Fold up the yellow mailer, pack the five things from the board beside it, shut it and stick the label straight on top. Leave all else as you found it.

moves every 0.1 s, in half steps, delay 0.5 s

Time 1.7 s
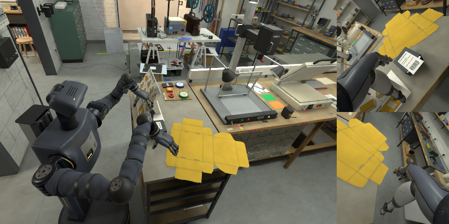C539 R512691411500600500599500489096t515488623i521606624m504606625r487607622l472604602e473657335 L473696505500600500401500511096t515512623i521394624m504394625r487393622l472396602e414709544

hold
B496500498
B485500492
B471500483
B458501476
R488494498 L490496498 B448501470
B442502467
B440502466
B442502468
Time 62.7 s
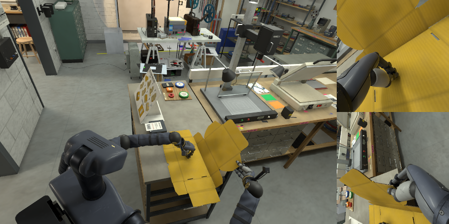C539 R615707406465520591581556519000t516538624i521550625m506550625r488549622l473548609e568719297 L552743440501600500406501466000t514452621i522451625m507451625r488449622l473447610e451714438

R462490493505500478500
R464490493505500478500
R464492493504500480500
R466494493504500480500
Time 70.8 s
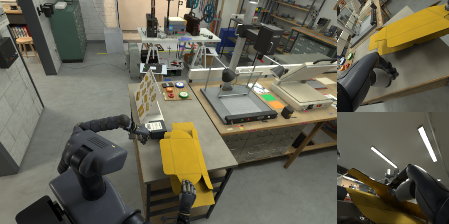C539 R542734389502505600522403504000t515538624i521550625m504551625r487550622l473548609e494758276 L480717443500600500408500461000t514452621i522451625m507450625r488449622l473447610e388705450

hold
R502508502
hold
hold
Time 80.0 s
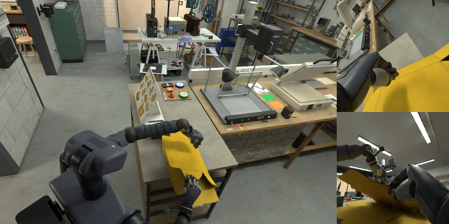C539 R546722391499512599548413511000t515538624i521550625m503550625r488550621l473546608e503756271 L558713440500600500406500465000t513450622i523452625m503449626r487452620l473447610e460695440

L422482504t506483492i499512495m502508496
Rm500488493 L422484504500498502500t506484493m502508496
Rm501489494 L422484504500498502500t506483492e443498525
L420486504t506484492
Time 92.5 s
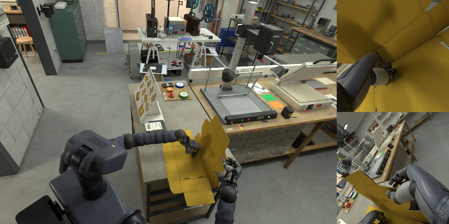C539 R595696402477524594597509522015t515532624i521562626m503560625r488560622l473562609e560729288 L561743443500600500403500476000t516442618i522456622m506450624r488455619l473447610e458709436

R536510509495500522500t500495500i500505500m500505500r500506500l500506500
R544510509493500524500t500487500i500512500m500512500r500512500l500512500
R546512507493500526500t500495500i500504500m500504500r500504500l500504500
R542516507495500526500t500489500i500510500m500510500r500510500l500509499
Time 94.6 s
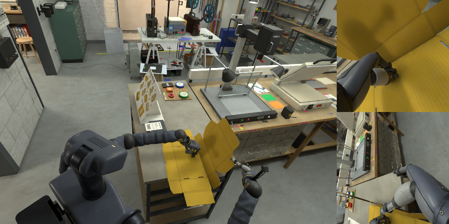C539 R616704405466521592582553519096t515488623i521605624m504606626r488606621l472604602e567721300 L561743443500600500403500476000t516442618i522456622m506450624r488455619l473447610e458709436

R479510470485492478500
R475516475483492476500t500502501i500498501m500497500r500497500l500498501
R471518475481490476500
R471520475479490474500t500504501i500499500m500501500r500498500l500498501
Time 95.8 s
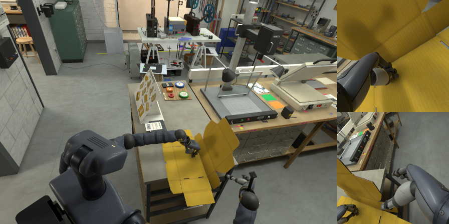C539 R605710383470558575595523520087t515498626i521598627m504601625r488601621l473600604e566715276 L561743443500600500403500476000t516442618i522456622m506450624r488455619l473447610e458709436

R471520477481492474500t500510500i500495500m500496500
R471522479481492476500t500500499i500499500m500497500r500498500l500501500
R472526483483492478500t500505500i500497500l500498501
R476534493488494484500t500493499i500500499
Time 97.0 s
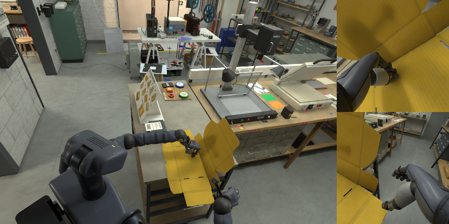C539 R590729374490586550594492533080t515500624i521594625m504595625r488595621l472596607e562712264 L561743443500600500403500476000t516442618i522456622m506450624r488455619l473447610e458709436

hold
hold
R502500502 L500504502
R504502502
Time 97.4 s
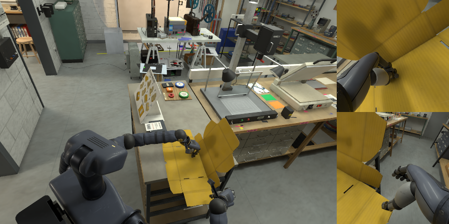C539 R589736376491586550594491533080t515499624i521594625m504595625r488595621l472596607e561716266 L561743443500600500403500476000t516442618i522456622m506450624r488455619l473447610e458709436

R506504502500498500500 L502504500498498500500
R508504502 L504504500
R510504502 L504504500500498500500
R512504502500498500500 L506504498500498500500
R512506502 L506504498500498500500
R512506502500498500500 L504504498500498500500
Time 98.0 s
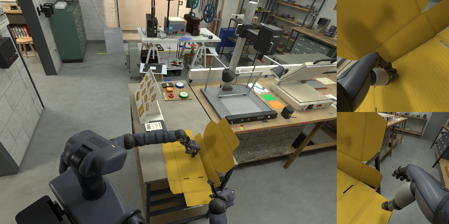C539 R589736376491586550594491533080t515499624i521594625m504595625r488595621l472596607e561716266 L561743443500600500403500476000t516442618i522456622m506451624r488455619l473447610e458709436

R512504502 L504504498500496500500
R512504502500498500500 L504504498
R514506502 L506504498
R514506502500498500500 L506504498498498500500
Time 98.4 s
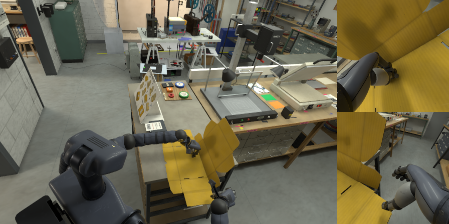C539 R591736377490586549593491534080t515499624i521594625m504595625r488595621l472596607e561716266 L562743443500600500403500474000t516442618i522456622m506451624r488455619l473447610e459709435

R512506502500496500500 L506504498
R510506502 L504502498
R510504502 L504502498500498500500
R510504502500498500500 L504504498
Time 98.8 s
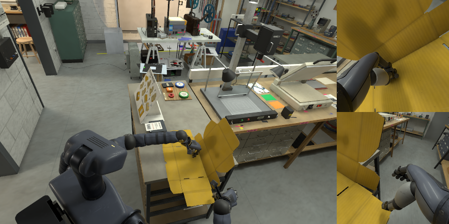C539 R594737377489586549593491536080t515499624i521594625m504595625r488595621l472596607e561716266 L562743443500600501404500472000t516442618i522456622m506451624r488455619l473447610e460708435

R508504502 L504504498
R506502502 L504504498498498500500
R504502502
hold
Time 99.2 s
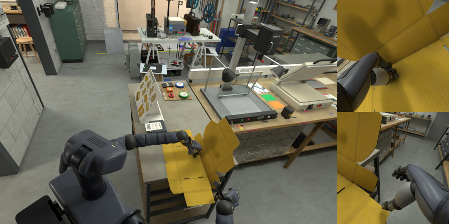C539 R596739377488586549592491537080t515499624i521594625m504595625r488595621l472596607e561716267 L563743443500600500404500471000t516442618i522456622m506451624r488455619l473447610e461708434

hold
hold
R498500502500500504500t500501500i500499500m500498500r500498500l500498501
R496500504502500508500t500504500i500496500m500496500r500495500l500496501
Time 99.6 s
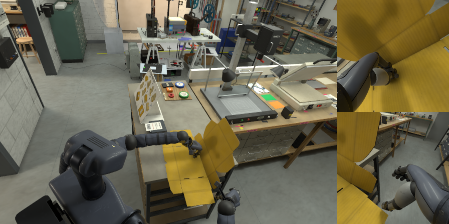C539 R598739378488586549592491538080t515499624i521594625m504595625r488595621l472596607e562716267 L564743442500600500405500470000t516442618i522456622m506451623r488455619l473447610e462708434

R494502506504502510500t500507501m500499500l500496501
R492502508504502512500t500519500i500490501m500496500r500494501l500495502
R492502510504502514500t500504500i500495500m500495500
R490502510506502514500t500501499i500496500r500495500l500494501
R488502510506500516500t500498500i500497500m500495500r500495500
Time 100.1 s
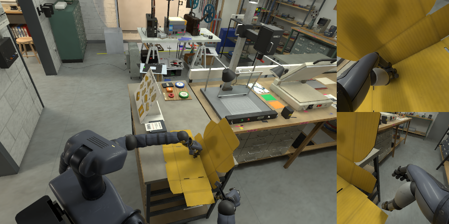C539 R597739378486586549592493538078t515500624i521593625m504593625r488594621l472595607e562716267 L564743442500600500405500470000t516442618i522456622m506451624r488455619l473447610e462708434

R488504508506500516500t500503500i500495500m500495500r500495500l500497500
R490504510506502516500t500504500m500495500r500495500l500496500
R488504510506502516500t500504500i500495500m500495500r500495500l500496500
R488502514504502514500t500504500m500495500r500496500l500496500
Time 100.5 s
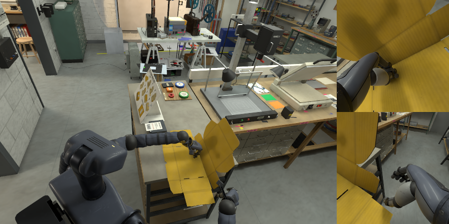C539 R595739380479583553593500537060t515511625i521585626m504588625r488587622l472589609e561718269 L564743442500600500405500470000t516442618i522456622m506451623r488455619l473447610e462708434

R490500518502502510500m500499500l500498500
R491498526t501515498i500492499m500496499
R489496528t500501500i500499500m500498500
R482492520
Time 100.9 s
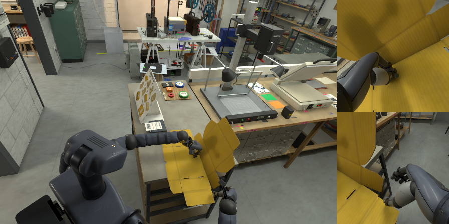C539 R592740382470577557593509536053t515513624i521580626m504582625r488581622l473583610e561719270 L564743442500600500405500470000t516442618i522456622m506451624r488455619l473447610e462708434

R478488513
R474486503
R472484499
R472484499
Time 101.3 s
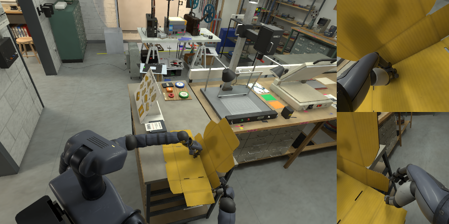C539 R590739387466574558592514535038t516522624i521573625m504578625r488578622l473580610e561722275 L564743442500600500405500470000t516442618i522456622m506451624r488455619l473447610e462708434

R472484503
R472484507
R472486511i501500500
R472488515
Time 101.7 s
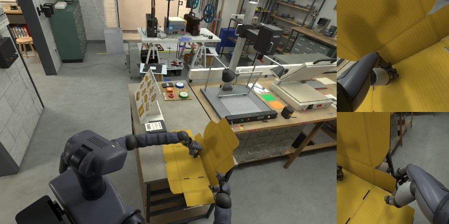C539 R584736388467574558593514535045t515517624i521577626m504577625r488578622l473580610e561722276 L564743442500600500405500470000t516442618i522456622m506451624r488455619l473447610e462708434

R474488517
R476490519
R479490523i500499499
R483492528
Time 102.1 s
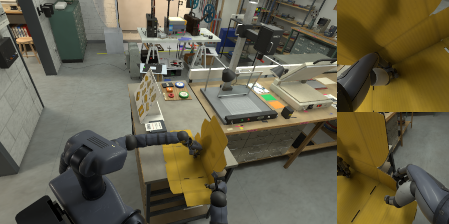C539 R579733389467574558593514535045t515517624i521577626m504577625r488578622l473580610e562723277 L564743442500600500405500470000t516442618i522456622m506451624r488455619l473447610e462708434

R489494530
R491496532e507504530 L500504500
R495498530i501499501 Le498496504
R497498526
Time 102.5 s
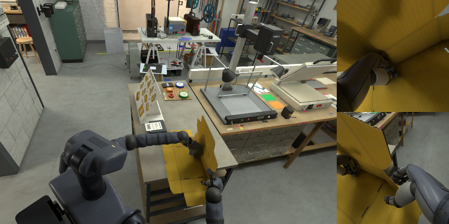C539 R573731393467574558593514535046t515517625i521578626m504577625r488578622l473580610e562725282 L564743442500600500405500470000t516442618i522456622m506451624r488455619l473447610e462708434

R498498520502498500500
R500498512 L498504498
hold
hold
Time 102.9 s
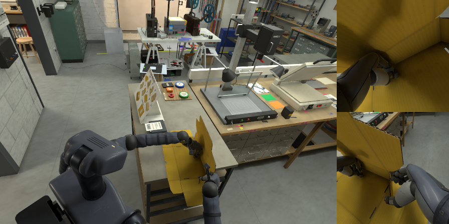C539 R571729399467574558593514535045t515517625i520576625m504577625r488578622l473580610e563726289 L564743442500600500405500470000t516442618i522456622m506451624r488455619l473447610e461708434

Ri501501500
Lt505477483
L496506498t503487492i498509495m499506497r500496501l500497500
L494506498t501505502i499499500m498500500r499492502l500496500
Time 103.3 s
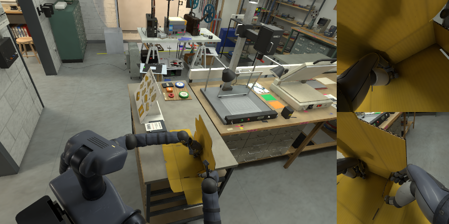C539 R571729402466574559592514535045t515517625i521576625m504577625r488578622l473580610e563726292 L564743442501600500405501470000t516442618i522456622m506451624r488455619l473447610e461707435

L492506498t500527506i501482503m500486501r500485502l500489500
L490506500t501521507i500487503m500494501r500492502l500496500
L490504500t501529508i501482504m500487502r500490501l501494499
L492502500t501537509i502473505m500480503r500486500l500486500
R498498500500500500500 L494502500i501470505m500481502r500488500l500484500
Ri501500500 Lt501539509r500489500l500488500
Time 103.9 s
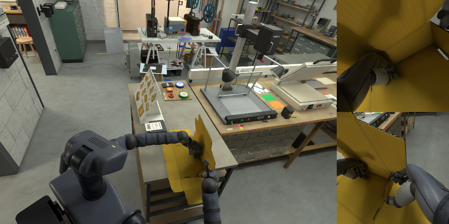C539 R571729402466574559592514536045t515517625i521577625m504577625r488578622l473580610e563726292 L564743442501600500405501470000t514442617i521455622m504448624r488446621l473442610e461708435

R500500500 L500500500t502539510m500486503r500493500l500494500
Lt502519502i499487502m500488502l500497500
Lt501512501i499492501m500490501
Ri500499500 Lt501510500i499493500m501491500r500499500
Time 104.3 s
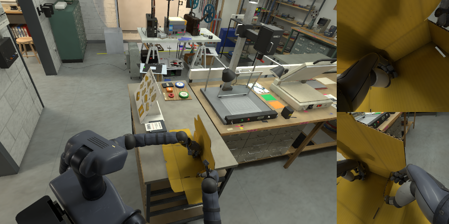C539 R570729402466574559592514535046t515517625i521578625m504577625r488578622l473580610e563726292 L562744442500600500405500470001t512456620i522444622m504436623r488429622l473425610e459708436

Ri500498500 Lt500508500i499493500m501494500
hold
R500502500 Lt500499500i500499500
R496504500 Lt500486499i500507500m500503500
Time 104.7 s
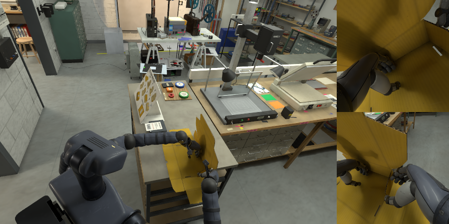C539 R571729402466574559592514535046t515517625i522578625m504577625r488578622l473580610e563726292 L562743442501600500405500470041t515481624i521426625m504424625r488424622l473421610e459708436

R492508500 Lt501474495i500514498m500507499
R490510500500498500500 Lt503464490i500519496m500510498
R488510498 Lt502480494i500513497m500509498
R484510498500498500500i499500500 Lt498521505i501489502m499497502
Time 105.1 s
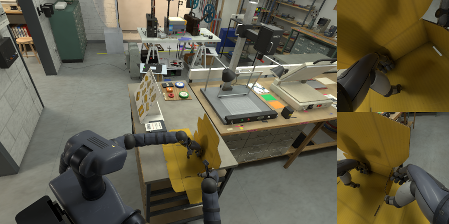C539 R570729402466574559592514536045t515517625i522577625m504577625r488578622l473580610e563726291 L562743442501600500405501470050t516486624i520421625m505420625r488423622l473421610e459708436

R482512502 Li501485504m499493503
R484510506500498500500 Li501486503m499492503
R488508510 L500506502500500502500t500511501i500492501m500494501
R492506514 Lt500508500i500494500
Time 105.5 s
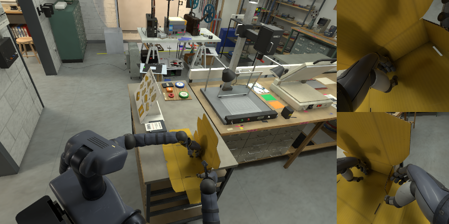C539 R568731401466574558592514536045t515517625i522576625m504577625r488578622l473580610e562727290 L562743442501600500405500470005t518454617i520438622m505430623r488423622l473421610e459708436

R494504518 Lt500507500
R500502518
R502500518i501500500
R504500520 Li500498500
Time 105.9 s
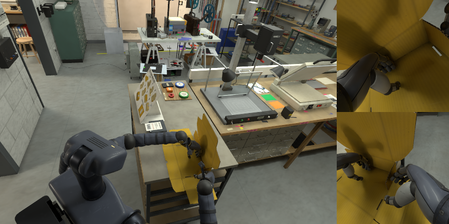C539 R565733402465574558592514537045t515517625i520576625m504577625r488578622l473580610e561729291 L562743442501600500405501470040t515480624i521424626m504424625r488423622l473421610e459708436

R506500520 Lt500500501
R504502518i500501500 Li500499500m500498501
R504502514
R504502512i500502500 Lt500499500i500502500m500499501
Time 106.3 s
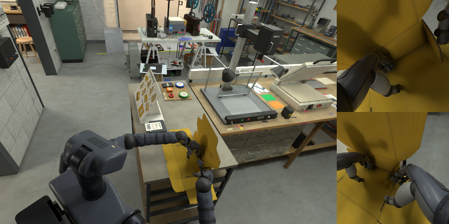C539 R564733406465574558592514537045t515517625i521576625m504577625r488578622l473580610e561730295 L562743442500600500405500470048t515485624i521422625m504423625r488423622l473421610e459708436

Li500503500
R502500504 Lt500498500m500500501
hold
hold
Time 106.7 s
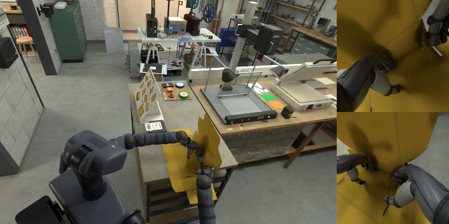C539 R565733409465574558592514537045t515517625i521576625m504577625r488578622l473580610e561730299 L562743442500600500405500470048t515485625i521421625m504422626r488423622l473421610e460708436

Lt500497499m500501500
hold
Lt500497499
R502502502
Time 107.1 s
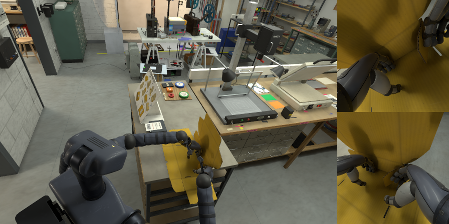C539 R566733410465574558592514537045t515517625i521577625m504577625r488578622l473580610e561730299 L562743442500600500405500470047t515485625i521424625m504422626r488423622l473421610e460708436

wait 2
R500502502 Lt500501501m500501500
hold
R502502504
R504502508
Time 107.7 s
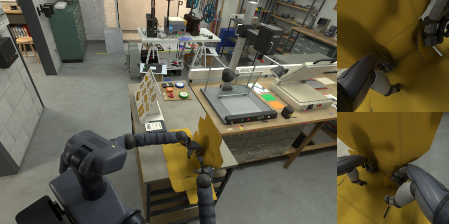C539 R566733410465574558592514537045t515517625i521577625m504577625r488578622l473580610e561730299 L562743442501600500405501470043t515482624i521424625m504423625r488423622l473421610e460708436

R504502510 Lt499502500
R504502508500498500500
R502500508 Lt499503500
R502500510 Lm500501500
R504502512
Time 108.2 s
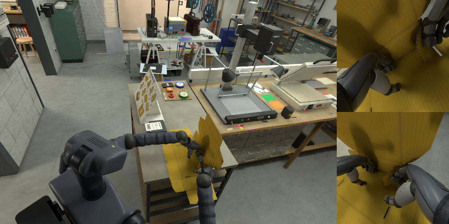C539 R566733411465574558592514537045t515517625i521577625m504577625r488578622l473580610e561730300 L562743442500600500405500470042t515481624i521424625m504423625r488423622l473421610e460708436

R504502512500498500500
R504502510 Lt499503500
R504502512
R504502512i500499500 Lt499504500
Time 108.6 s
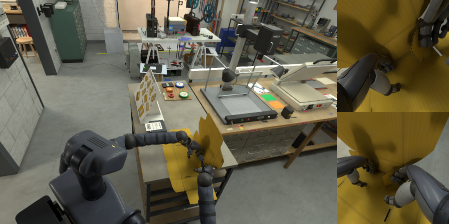C539 R567733412465574558591514538045t515517625i521577625m504577625r488578622l473580610e561730302 L562743442500600500405500470043t515482624i521424625m504424625r488423622l473421610e460708436

R502502512498498500500
R504500508
R504500506 Li500499500
R502500504 Lt500502501
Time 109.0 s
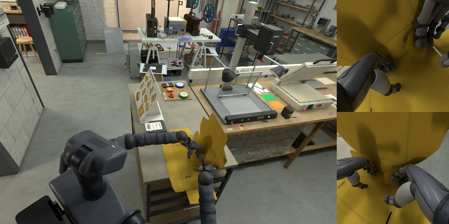C539 R568734415464574558591514539045t515517625i521578625m504576625r488578622l473580610e561730304 L562743442500600500405500470043t515482624i521424625m504424625r488423622l473421610e460708436

hold
Lt500501501
Rm500501500
Lt500502500m500499500
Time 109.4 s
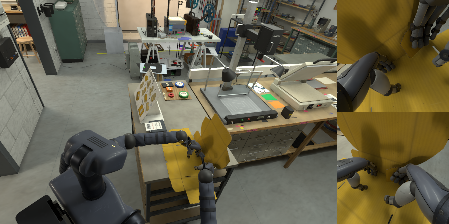C539 R568734416464574557591514539045t515517625i521577625m504576625r488578622l473580610e561730305 L562743442500600500405500470044t515484624i521424625m504424625r488423622l473421610e460708436

hold
R498500496
R496500488m500502500 Li500501500
R494502480
R493502476
R491502472 Lt501501500
